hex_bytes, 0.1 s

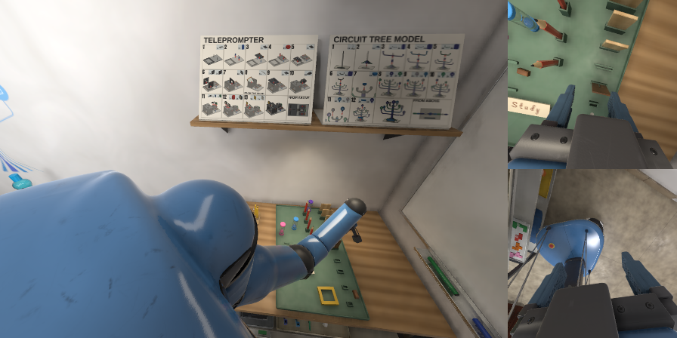R 278 763 -175, 0 100 0, 50 0 -87, 94. L 394 721 496, 0 98 18, 100 1 -4, 57. Base. Head 60 35. Camera 1640, 0 57 82, 100 0 0

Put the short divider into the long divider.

8008008008008008000007CF8468747EB7F382A655800800800800800
